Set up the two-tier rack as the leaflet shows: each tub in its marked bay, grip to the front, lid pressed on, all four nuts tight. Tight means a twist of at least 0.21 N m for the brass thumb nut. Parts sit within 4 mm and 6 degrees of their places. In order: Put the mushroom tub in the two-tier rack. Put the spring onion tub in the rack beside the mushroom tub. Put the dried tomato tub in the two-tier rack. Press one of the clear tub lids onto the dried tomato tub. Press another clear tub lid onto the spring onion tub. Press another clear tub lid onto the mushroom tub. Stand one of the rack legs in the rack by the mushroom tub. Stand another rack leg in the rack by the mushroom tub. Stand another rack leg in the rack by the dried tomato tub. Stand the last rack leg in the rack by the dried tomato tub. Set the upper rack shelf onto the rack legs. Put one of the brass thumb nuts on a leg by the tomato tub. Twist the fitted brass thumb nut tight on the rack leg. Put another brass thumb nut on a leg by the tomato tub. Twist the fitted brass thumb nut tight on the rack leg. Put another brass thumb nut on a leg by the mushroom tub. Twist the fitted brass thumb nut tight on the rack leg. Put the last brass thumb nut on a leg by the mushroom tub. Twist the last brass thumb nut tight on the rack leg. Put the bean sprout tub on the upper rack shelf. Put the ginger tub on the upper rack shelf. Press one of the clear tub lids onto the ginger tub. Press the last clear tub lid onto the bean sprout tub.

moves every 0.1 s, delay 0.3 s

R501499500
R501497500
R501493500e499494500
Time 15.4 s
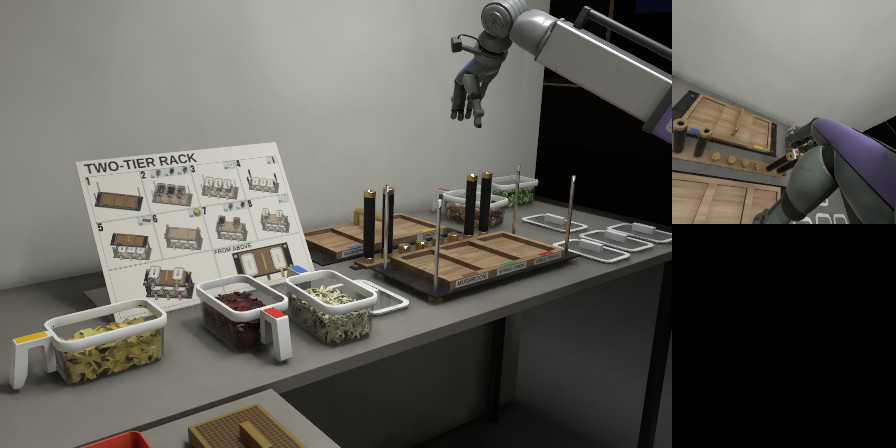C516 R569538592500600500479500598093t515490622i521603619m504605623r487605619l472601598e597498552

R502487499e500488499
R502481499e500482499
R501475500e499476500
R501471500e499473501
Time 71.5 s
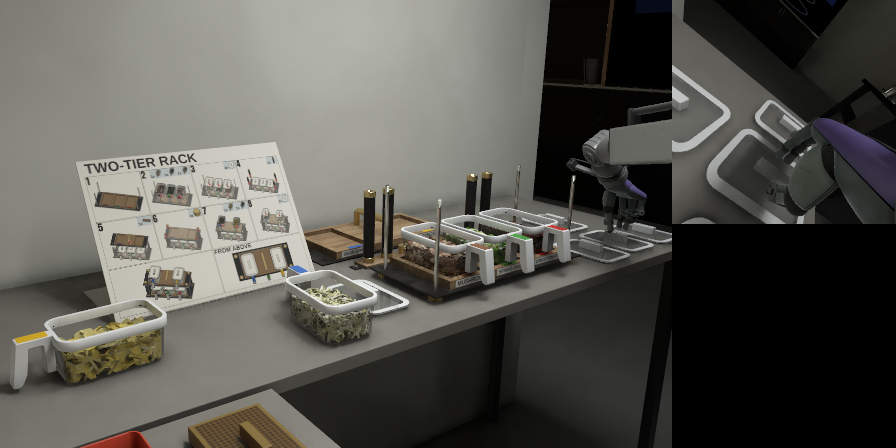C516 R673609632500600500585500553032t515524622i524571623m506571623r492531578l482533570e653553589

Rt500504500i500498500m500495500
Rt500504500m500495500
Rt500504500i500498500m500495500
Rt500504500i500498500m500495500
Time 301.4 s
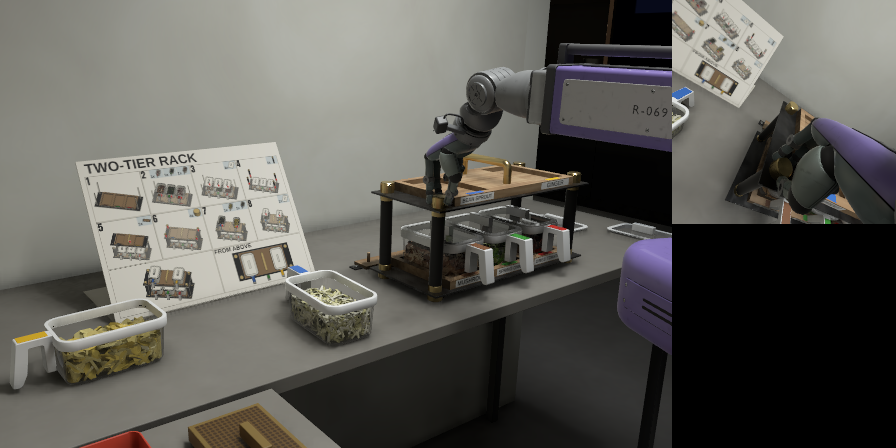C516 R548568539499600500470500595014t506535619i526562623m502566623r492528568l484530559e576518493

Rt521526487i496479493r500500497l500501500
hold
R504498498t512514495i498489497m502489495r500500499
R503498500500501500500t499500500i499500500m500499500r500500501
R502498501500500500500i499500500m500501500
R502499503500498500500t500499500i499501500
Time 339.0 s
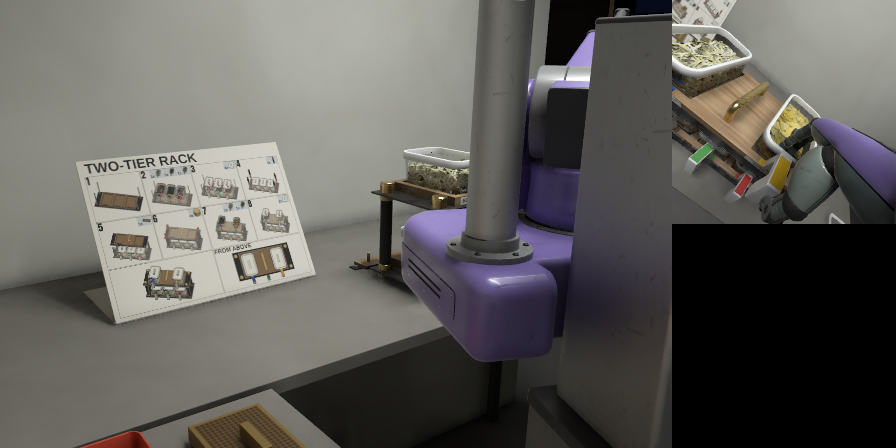C516 R617550580505600493442509581064t515508622i524586623m507587623r491532578l482532570e623500541

R500491518501516500500i500495500m500493500
R499494520501516500500t499505500i500496500m500495500
R500496520501515500500t499505500i500496500m500497500
R500498518501514500500t500503499i499496500m500495499r500499499l501500500
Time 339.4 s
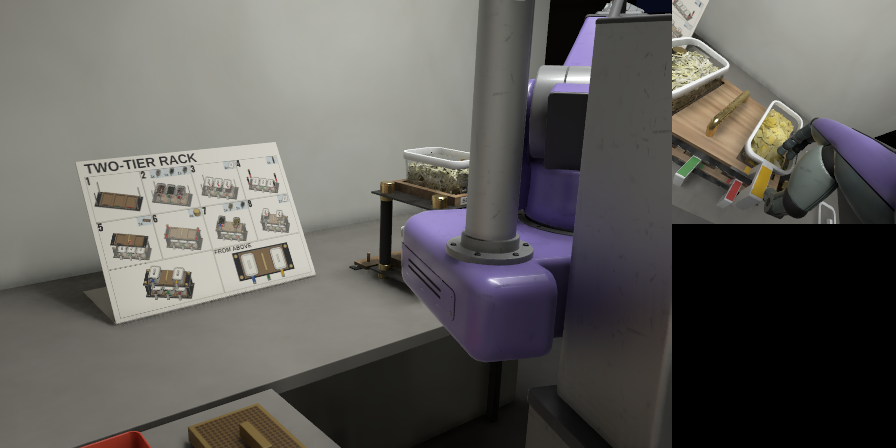C516 R617541584503600493457508590042t516518622i524576623m506576623r491532578l482532570e620495543

R500499511501509500500t500498500i500499500m500499500
R500499504t500500501
R500499500501500500500t500505500i500498500m500498500r500500499
Rt502519495i499491498m499491497r500499497l501500498
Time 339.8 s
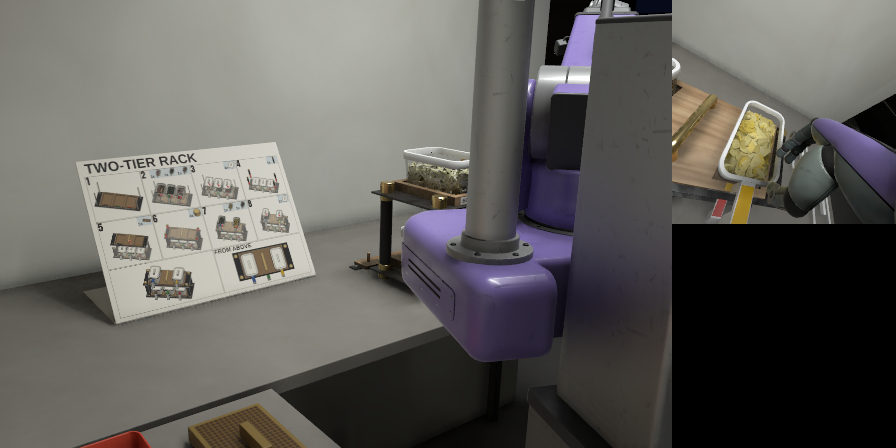C516 R617540592502600493476507597033t515523621i523571623m506571622r491531578l482532570e617494547

Rt500501500i500501500m500500501r500501500l500501501
Ri500503500m500503501 B501498500
Rr500501501 B500490500
Rl500500501 B500479500
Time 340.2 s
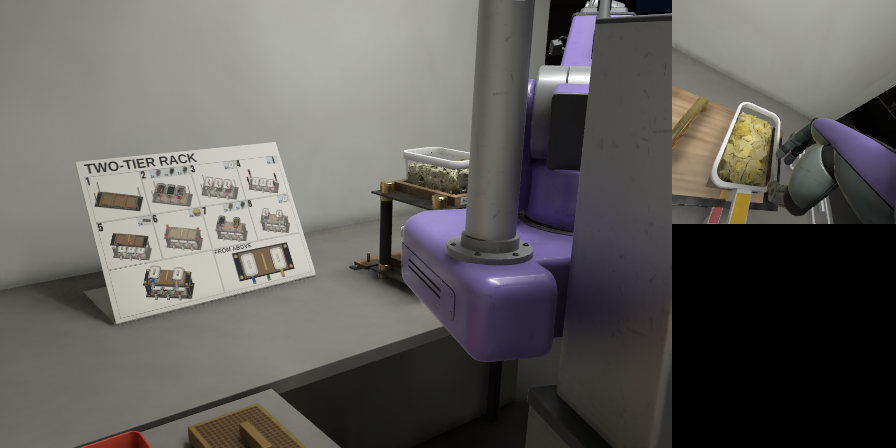C516 R617540593501600494477506597019t516532620i523566622m506566621r491531577l482532569e617494547

Rt500499500 B500468500
B500458500
B500450500
B500443500
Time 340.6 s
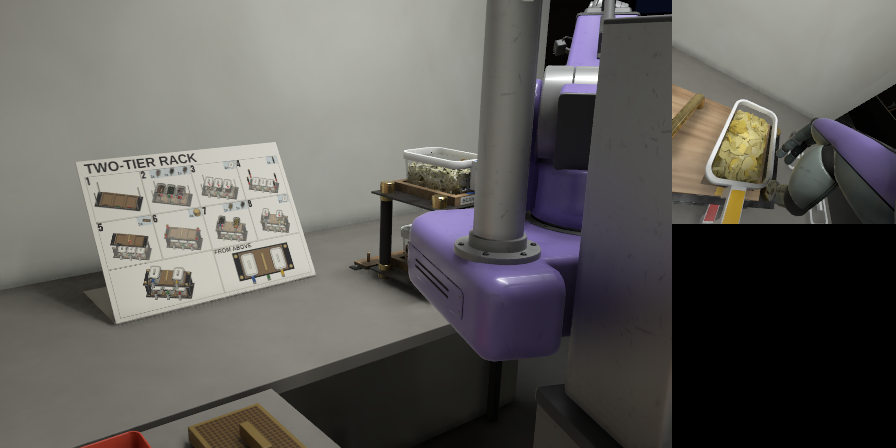C516 R623540594502600494477506597032t515524622i523571623m506571623r491532578l482532570e626494549

B499438500
B499436500
B500434500
B500435500
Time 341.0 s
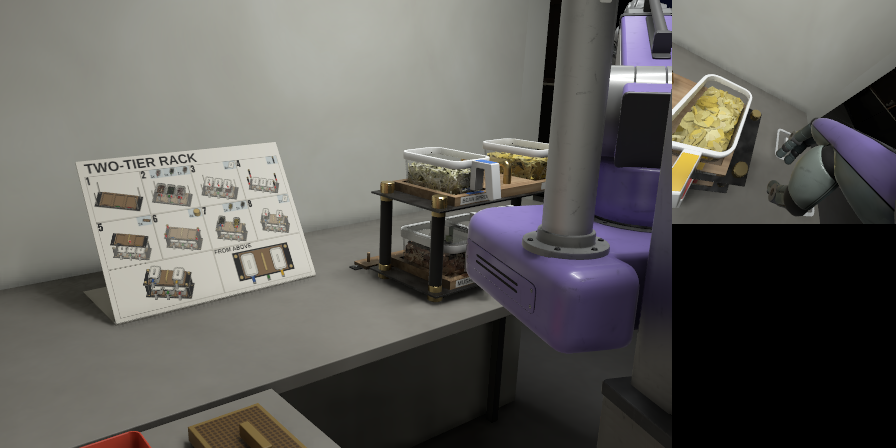C516 R645540599502600494477506597032t515524622i523571623m506571623r491532578l482532570e649494554

B500439500
B500444500
B499451500
B499460500
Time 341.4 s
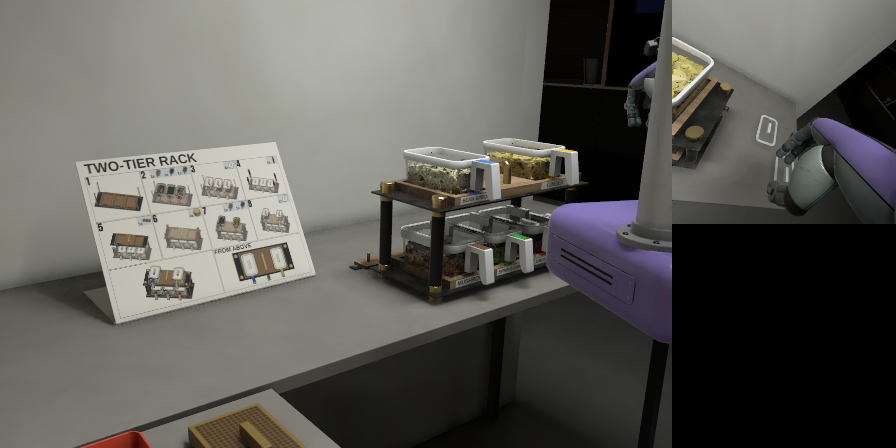C516 R674540605501600494477506597032t515524622i523571623m506571623r491532578l482532570e677494560

B500470500
B500480500
hold
hold
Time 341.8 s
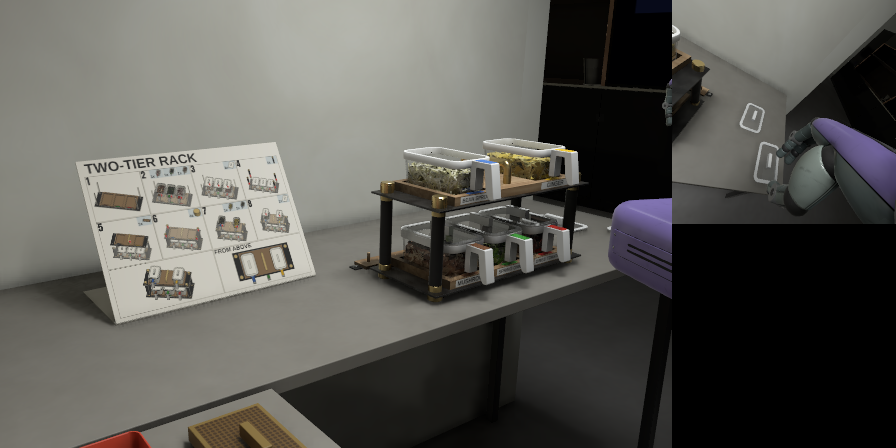C516 R694540609501600494477506597032t515524622i523571623m506571623r491532578l482532570e695494563

hold
hold
hold
hold
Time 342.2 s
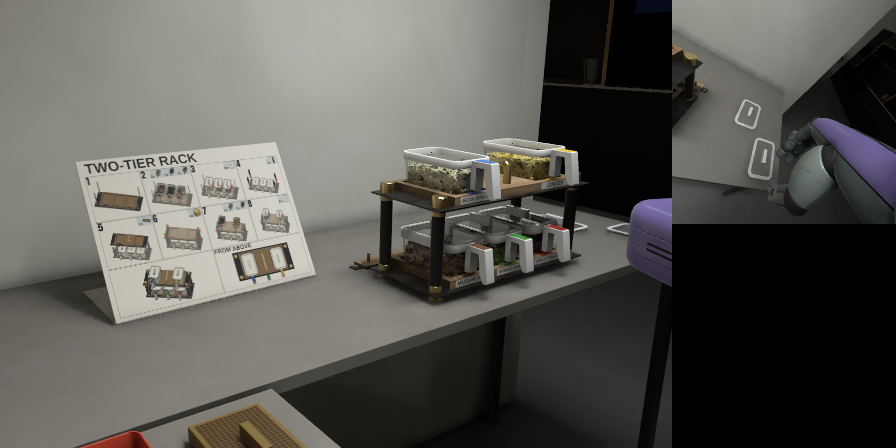C516 R696540609502600494477506597032t515524622i523571623m506571623r491532578l482532570e697494564

hold
R501499512500504500500
R502499525501509500500
R502500537501514500500
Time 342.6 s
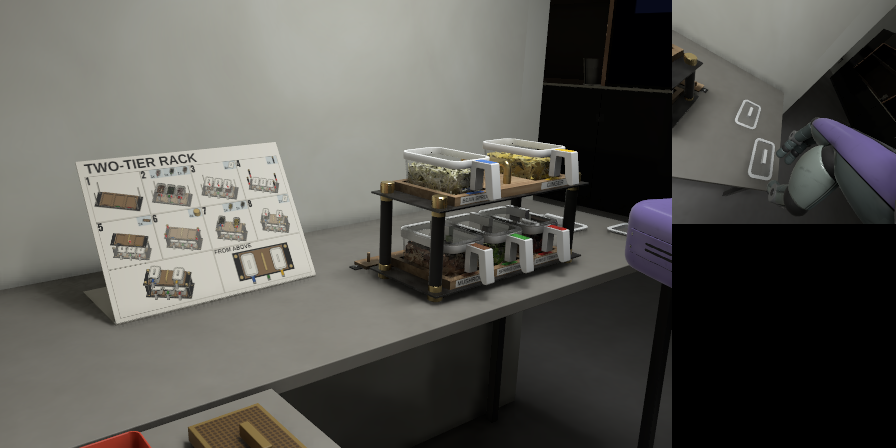C516 R696540609502600494477506597032t515524622i523571623m506571623r491532578l482532570e697494564

R502500544501516500500
R502500547501517500500
R502502545502518500500
R502512537502518499500
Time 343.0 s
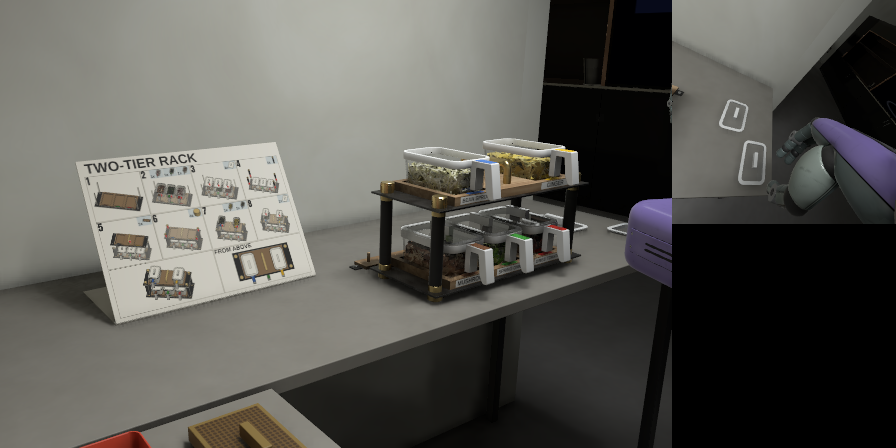C516 R697540623500600494494506600032t515524622i523571623m506571623r491532578l482532570e695494576

R501524527502518499500
R501534518502518499500
R501540512502518499500
R500545508502518499500
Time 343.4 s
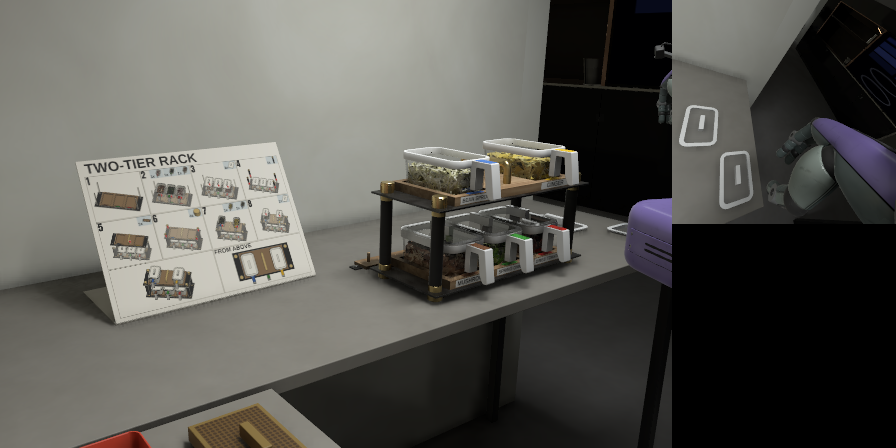C516 R698545639499600495520505598032t515524622i523571623m506571623r491532578l482532570e691498590

R500548506502518499500
R500549505501519499500
R500549505501518499500
R500549505501518499500
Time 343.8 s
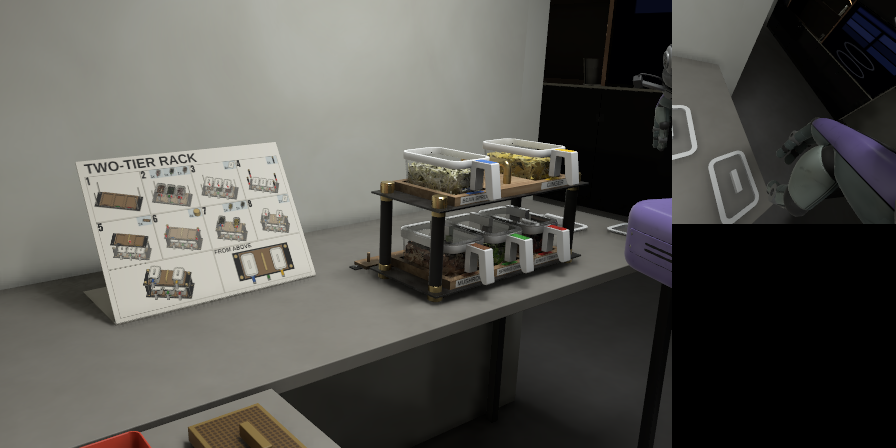C516 R699564644499600498544503590032t515524622i523571623m506571623r491532578l482532570e685514594

R501549504501518499500
R500548505501518499500
R500546505501517499500
R500539504501515499500
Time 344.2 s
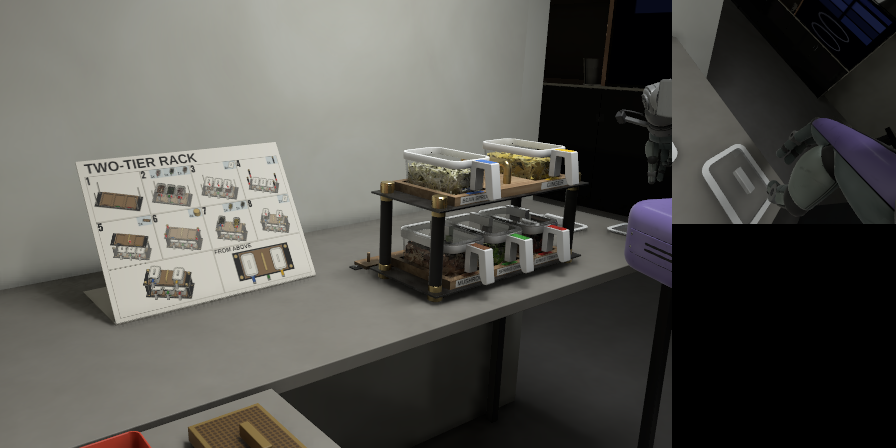C516 R699585647499600499566501575032t515524622i523571623m506571623r491532578l482532570e680532599

R500530503501512499500
R500517501
R500505500500502500500
hold
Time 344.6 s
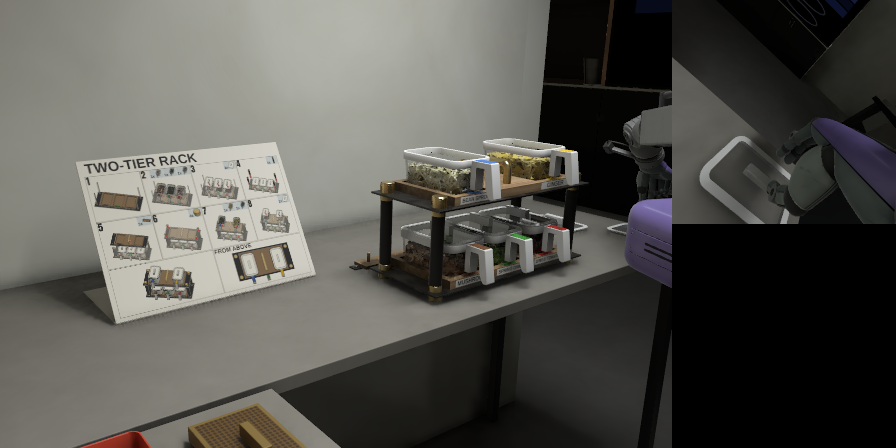C516 R699600649500600500580500560032t515524622i523571623m506571623r491532578l482532570e676544604

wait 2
R501499499
hold
R502499499
R502499498
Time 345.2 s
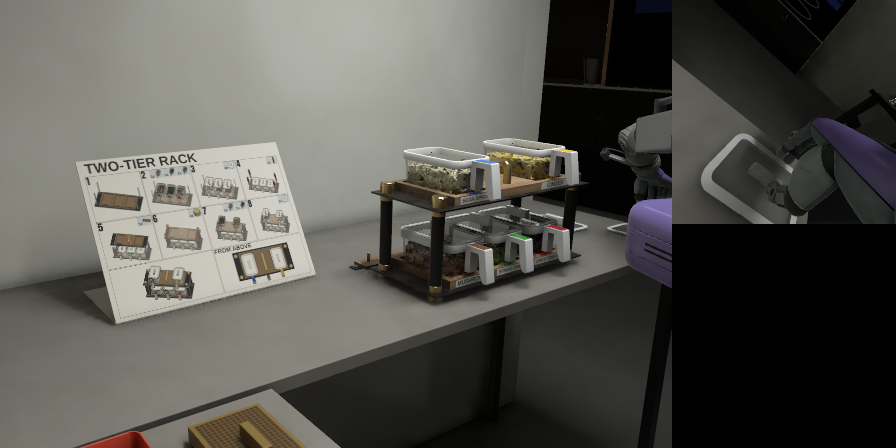C516 R699603649500600500582500557032t515524622i523571623m506571623r491532578l482532570e675548605

hold
hold
hold
R498504500
R496510500
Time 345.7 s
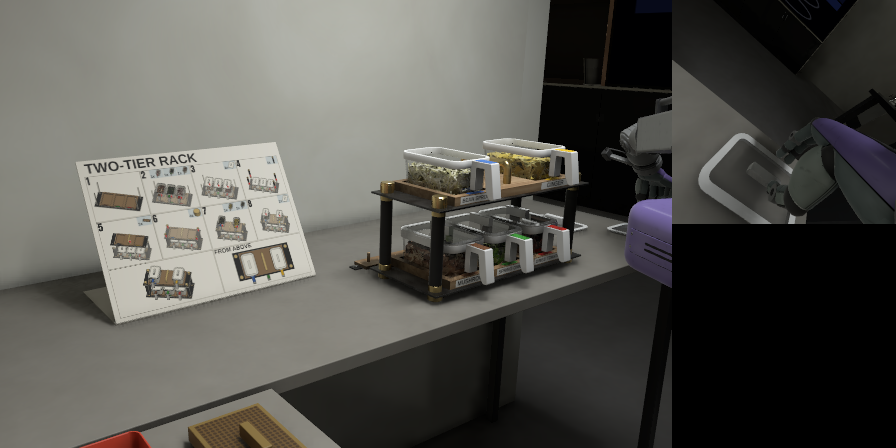C516 R699603649500600500582500557032t515524622i523571623m506571623r491532578l482532570e675548605

R496514500
R498514500t500502500m500498500
R499513500t500505500i500497500m500495500
R500511499m500495500
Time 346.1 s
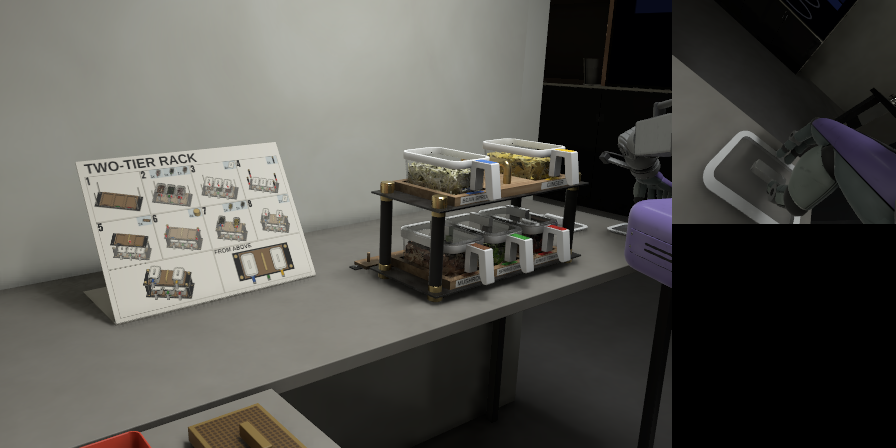C516 R698607649500600500582500557032t515524622i523571623m506571623r491532578l482532570e674551605

R500506499t500504500m500495500
Rt500504500i500497500m500495500
Rt500504500m500495500
Rt500504500i500497500m500495500
